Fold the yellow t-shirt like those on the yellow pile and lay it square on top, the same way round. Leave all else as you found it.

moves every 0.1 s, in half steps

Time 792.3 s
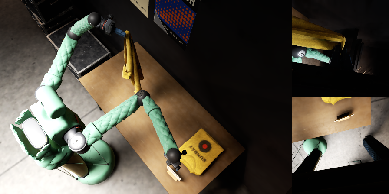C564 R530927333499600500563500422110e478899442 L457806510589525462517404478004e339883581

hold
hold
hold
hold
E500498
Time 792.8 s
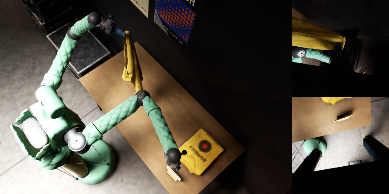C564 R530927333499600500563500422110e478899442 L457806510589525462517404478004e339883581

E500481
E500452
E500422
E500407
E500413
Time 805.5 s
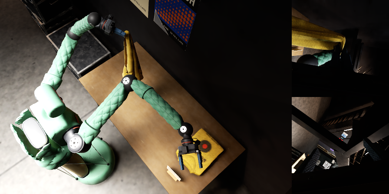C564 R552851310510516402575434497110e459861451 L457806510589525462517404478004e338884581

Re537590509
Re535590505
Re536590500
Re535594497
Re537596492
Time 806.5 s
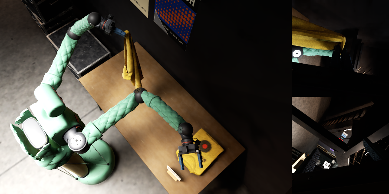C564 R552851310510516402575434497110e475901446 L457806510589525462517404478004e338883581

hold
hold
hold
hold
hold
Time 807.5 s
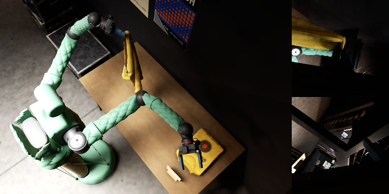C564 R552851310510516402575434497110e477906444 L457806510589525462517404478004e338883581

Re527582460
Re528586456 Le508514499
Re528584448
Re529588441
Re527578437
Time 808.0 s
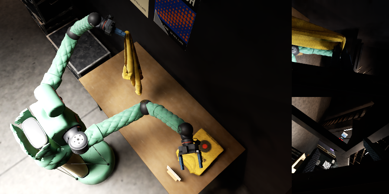C564 R553851310510516402575434497110e485924432 L457806510589525462517404478004e338883581

R495498496e525576433
Re523574429
Re521570425
Re520562424
Re518558420
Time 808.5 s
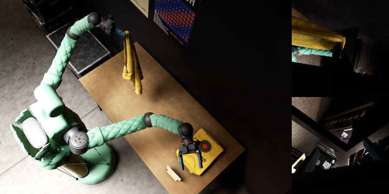C564 R553851309510516402575434497110e491941413 L457806510589525462517404478004e338883581

Re517552414
R496496499e515552407
Re514544406
Re512538402
Re509532402
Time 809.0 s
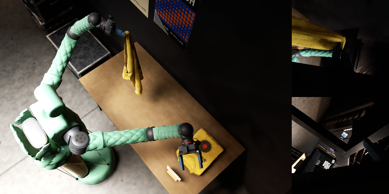C564 R553851309510516402575434497110e496953388 L457806510589525462517404478004e338883581

Re507524401
Re504516421
hold
hold
hold
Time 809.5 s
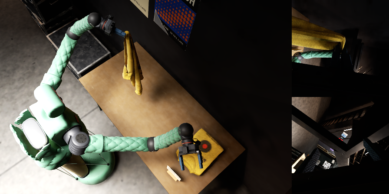C564 R553851309510516402575434497110e497956372 L457806509589525462517404478004e337883582

hold
hold
hold
hold
hold
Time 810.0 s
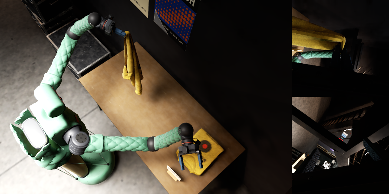C564 R553851309510516402575434497110e497956372 L457806510589525462517404478004e338883582

hold
hold
hold
hold
hold
hold
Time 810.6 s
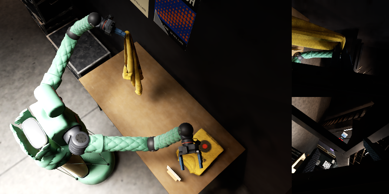C564 R553851309510516402575434497110e497956372 L457806510589525462517404478004e338883582

R493496502498500499500
R485498516492502501500
R472500532485504503500
R460502553475506503500e483560486
R451502568468508502500e476572476
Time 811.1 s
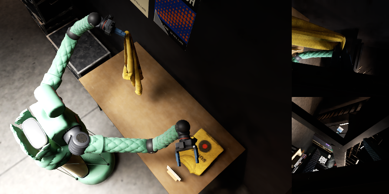C564 R548852316508506400576435502110e494963371 L457806510589525462517404478004e338883581

R449506574463510504500e471574472
R447502576465510505500e468564469
R442506579463510504500e466564465
R440500578463512504500e469554462
R442502576463512504500e470550458
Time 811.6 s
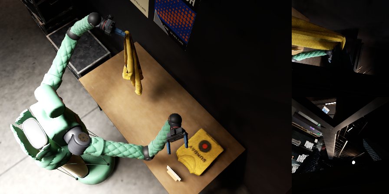C564 R533854338499470404580442517110e486981361 L457806510589525462517404478004e338883581

R440502578463510504500e471544456
R443502578463510504500e472540455
R446502580463512504500e475532454
R446504580463512504500e476528453
R444504583463510504500e476524453
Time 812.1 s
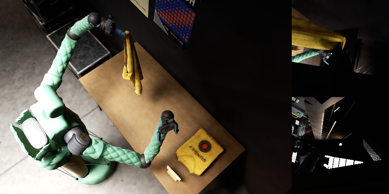C564 R520857359493441420584453527110e479991348 L457806510589525462517404478004e338884581

R444506583463510504500
R444508583462510503500
R444512580462510503500
R442514582463512504500e481508447
R446516580463512504500
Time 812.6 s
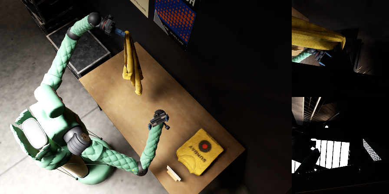C564 R506861381490418444588467533110e473995334 L457806510589525462517404478004e338884581

R449516577462510503500
R451518574462510503500
R453520575463510504500
R456524575463510504500e487492452
R456530575463506504500e487490449
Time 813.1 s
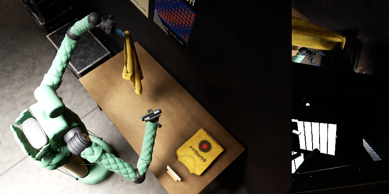C564 R496866398491405471592481534110e468996320 L457806510589525462517404478004e338884581

R453536575463498504500
R449544583463490504500
R451550584465486505500
R454554581467486507500e493494474
R454558576465486508500
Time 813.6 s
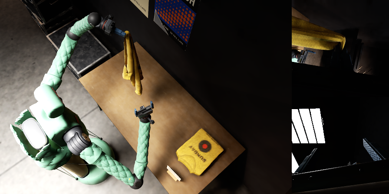C564 R483881421497400505589500546110e463995310 L457806510589525462517404478004e338884581

R457560573464484507500
R459562567465484505500
R458568566465484505500
R458572569465484505500
R459574570467486507500
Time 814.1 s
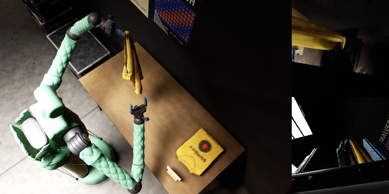C564 R472900439501406535580521556110e461992301 L457806510589525462517404478004e338884581

R461576571464486507500e503490493
R461576571464484507500e509486495
R461572568467484507500e512488502
R458574569467484507500e511494509
R459574564465486505500
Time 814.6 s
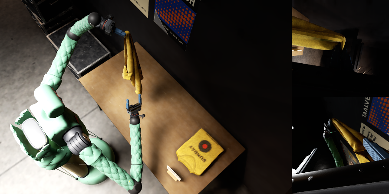C564 R464918455501419559571542556110e461990300 L457806510589525462517404478004e338884581

R461574561465486505500
R466562552471486505500
R473542540479490504500
R485520522
R492506507496498499500
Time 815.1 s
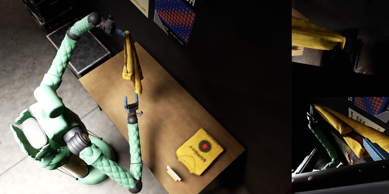C564 R457933467497434575564556552110e462991302 L457806510589525462517404478004e338884581

hold
hold
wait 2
R496496502
R496494505
hold
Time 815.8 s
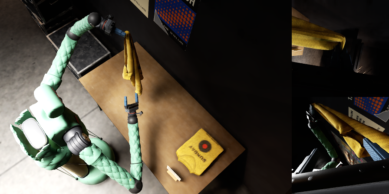C564 R457933467497434575564556552110e462990302 L457806510589525462517404478004e338884581

R497496500
hold
hold
R494492508505500504460
R489488520511500506460
R487482533517498511460
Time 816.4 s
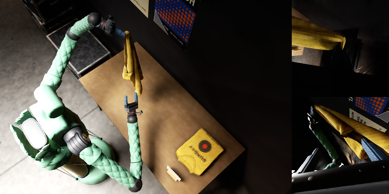C564 R456932469498431573563556554092e461994306 L457806509589525462517404478004e338884581

R485478542521498512460
R482478545524498514479
R481480546524498514500
R482480545524496514500
R485478542524496514500
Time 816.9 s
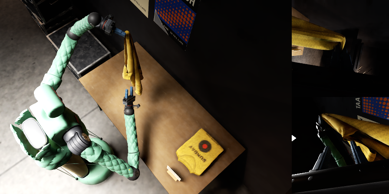C564 R453927479505419559556551566050e455999330 L457806510589525462517404478004e338884581

R488476541526498516500
R489476540525498517500
R490474541515498510500e487524590
R493472543e503506574
R499470540e507498562
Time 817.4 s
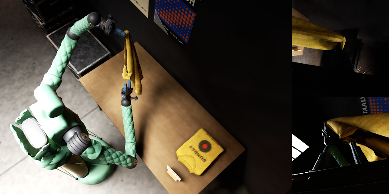C564 R450921492514411543549544576050e450999354 L456806510589525462517404478004e338884581

R500470538e505498561
R499476533e506496551
R497482523e504496539
R498488509e505496522
Re504496511
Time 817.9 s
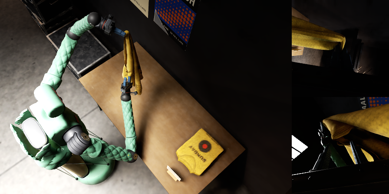C564 R450916501514411543549544576050e450999364 L456806510589525462517404478004e338884581

hold
R500498497
hold
R500498497502500501500
hold
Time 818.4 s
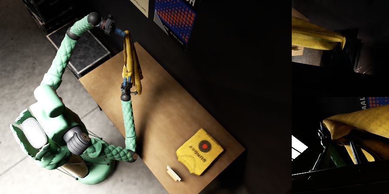C564 R450916501514411543548544576050e450999365 L456806510589525462517404478004e338884581

hold
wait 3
R502492494
R505486494
R508480493
R509478495
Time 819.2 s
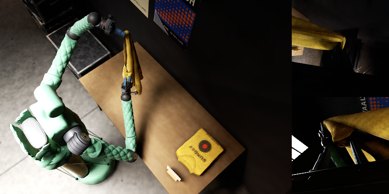C564 R452914500514411543548544576050e450999365 L456806510589525462517404478004e338884581

R507474498
R503472502
R501470506
R501470506e511490524
R499470504
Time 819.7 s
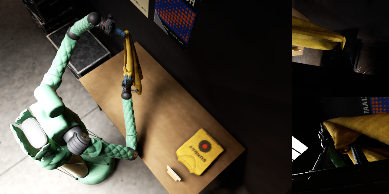C564 R453907502514411543548544576050e451999370 L456806510589525462517404478004e338884581

R500470503
R500476503
R499482502
R498488499
hold
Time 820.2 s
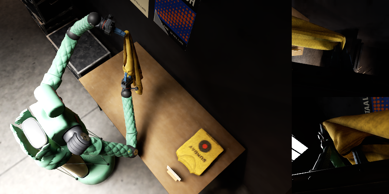C564 R453902503514411543548544576050e451999374 L456806510589525462517404478004e338883581

hold
hold
hold
hold
R502498494
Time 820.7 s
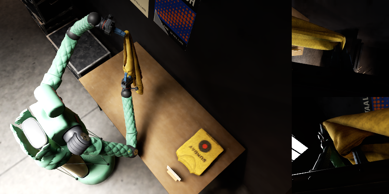C564 R453902503514411543548544576050e451999374 L456806510589525462517404478004e338883581

hold
R501498493
hold
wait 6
R500496497500500500460
R500496497500500500460
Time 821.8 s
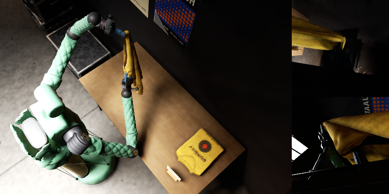C564 R453902503514411543548544576050e451999373 L456806510589525462517404478004e338883581

R498498496500500500460
R498498496500500500460
R498498496500500500490
R500496497500500500495
hold
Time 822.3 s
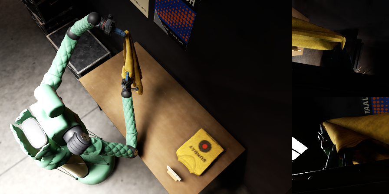C564 R453902503514411543548544576010e451999373 L456806510589525462517404478004e338883581

hold
hold
hold
hold
hold
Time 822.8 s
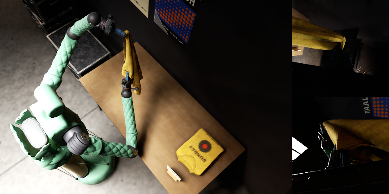C564 R453902503514411543548544576004e451999373 L456806510589525462517404478004e338883581

hold
hold
hold
hold
hold
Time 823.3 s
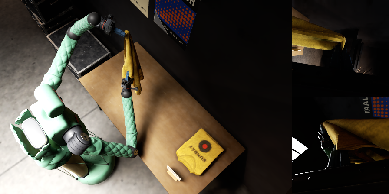C564 R453902503514411543548544576004e451999373 L456806510589525462517404478004e338883581

hold
hold
hold
hold
hold
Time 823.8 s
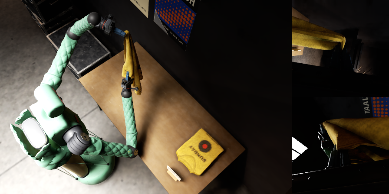C564 R453902503514411543548544576004e451999373 L456806510589525462517404478004e338883581

hold
hold
hold
hold
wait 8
R499496492495498496500 L497498498498498499500
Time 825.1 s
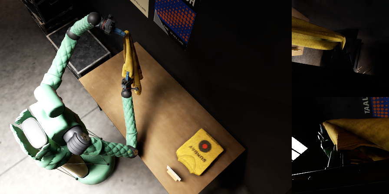C564 R453902503514411543548544576004e451999373 L456806510589524462517404479004e338883581

R500496487488496493500 L494500501496498502500
R503494480480494489500 L493502502495500503500
R504492475476490488500 L492502504492500504500
R504494475473488486500 L489504504489500504500
R503494477473490486500 L489506504488498506500
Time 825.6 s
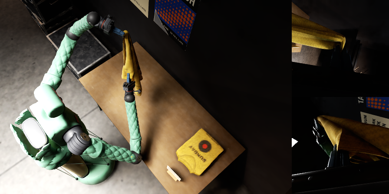C564 R455902498501421561548554569004e460999360 L454808512589525461521403486004e336885582

R503496477473490486500 L489506507489498507500
R502494476473490486500 L489504507491500505500
R503494477473490486500 L489504507491500505500
R500494477472490488500 L489504507489498504500
R502492476470492489500 L488504508488498506500
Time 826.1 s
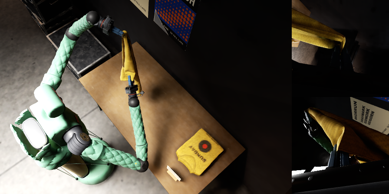C564 R456901492486439578549564559004e474996341 L452810515588526460526404496004e334888583

R500492474468494492500 L485504509488498506500
R501492473468496492500 L485506509488498506500
R500494474468498495500e495504491 L484508510488498506500
R503492474468500495500e506486487 L486508512488498506500
R504494475468498495500e524458473 L486508514488498506500
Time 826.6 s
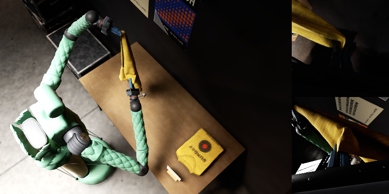C564 R458900485482465592552576539004e474993334 L449813518587526458532405507004e330891585

R507490475470498499500e535440466 L484510513487500507500
R512488476471500505500e531446474 L482516513487500507500
R517486478473500512500e527454483 L476520517487498507500
R520482478473502517500 L474524523485498509500
R522482479472504519500 L473528524485498509500
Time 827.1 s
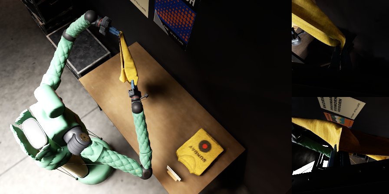C564 R463897479483488598544588518004e481980326 L445819523586527456538410519004e324896587

R523482480474504520500 L471528523487498507500
R522484482475504521500 L471528523485498509500
R522484482477504523500 L471528523485498509500
R524482483477506523500 L473528522487498507500e468532508
R524482483478508524500 L473526517487498507500e469526506
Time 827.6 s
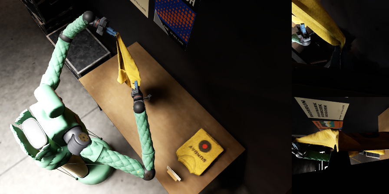C564 R470894475488507599525597496004e487968322 L438827529585527454544416532004e315903590

R522482482480508522500 L475524518487498507500
R522480482480508522500 L476526517485498509500
R521478486480506525500 L478530518484498508500
R519474489483506528500 L479532517485498506500
R516468492488506528500 L482534516487498507500
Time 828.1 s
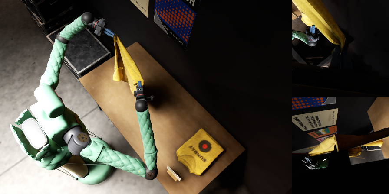C564 R476888471491521597502598479004e491958322 L433835534584526452549424543004e306910591

R518462494490506528500 L483536515485498509500
R517460495492506529500 L484538513485498509500
R517460495492506532500 L486542512485498509500
R514460496492506532500 L487540510484498508500
R514462496492506529500 L486538512484498508500
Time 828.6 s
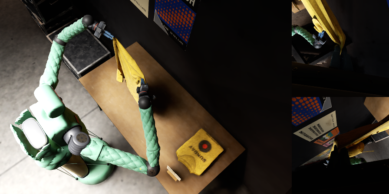C564 R481879470489526596473592472004e495951327 L430846538583526450553435555004e297917591

R512462494492506529500 L486538512485498509500
R514462496491504531500 L487538510485498509500
R514464496491504531500 L488538508485498509500
R514464496492504529500 L491538508485498509500e478524498
R511470496494504523500 L492530507488498506500
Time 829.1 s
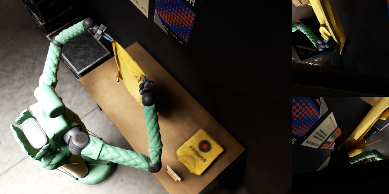C564 R485870470485530594449579467004e498944332 L428857541582525448557447563004e289923591

R508476496496504517500 L492520504492498504500
L494510501
R501494496500502503500 L496500499499500502500
hold
R498496496
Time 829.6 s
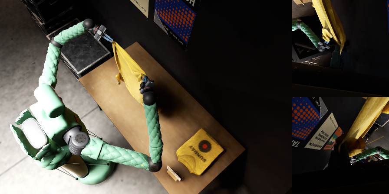C564 R486868470485531594443575467004e499943333 L427859542582525448557450565004e286925591

hold
hold
hold
hold
hold
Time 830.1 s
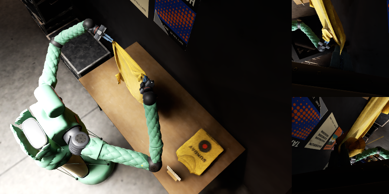C564 R486868470485531594443575467004e499943333 L427859542582525448557450565004e286925591

hold
hold
hold
hold
hold
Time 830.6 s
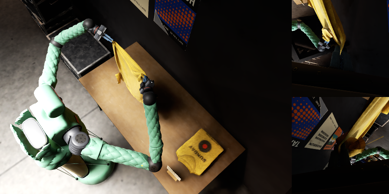C564 R486868470485530594443575467004e499943333 L427859542582525448557450565004e286925591

hold
hold
hold
hold
hold
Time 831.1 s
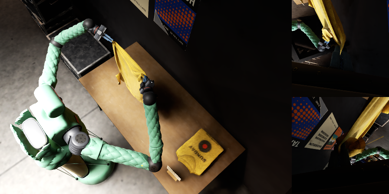C564 R486868470485530594443575467004e499943333 L427859542582525448557450565004e286925591

hold
hold
hold
hold
hold
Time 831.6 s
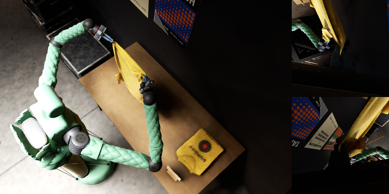C564 R486868470485530594443575467004e499943333 L427859542582525448557450565004e286925591

hold
hold
hold
hold
hold
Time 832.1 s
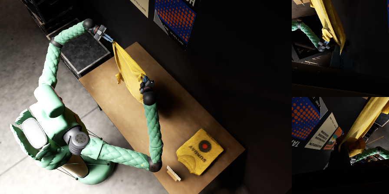C564 R486868470485530594443575467004e499943333 L427859542582525448557450565004e286925591

hold
hold
hold
hold
hold
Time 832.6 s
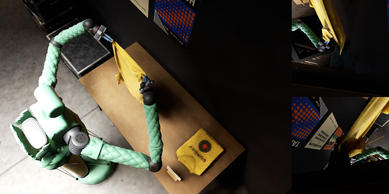C564 R486868470485530594443575467004e499943333 L427859542582525448557450565004e286925591

hold
hold
hold
hold
hold
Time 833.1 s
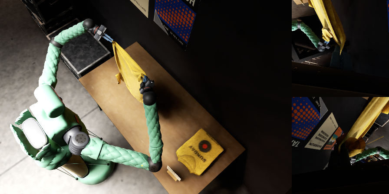C564 R486868470485530594443575467004e499943333 L427859542582525448557450565004e286925591

hold
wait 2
B503500500
B509500500
B516500499
B521500499
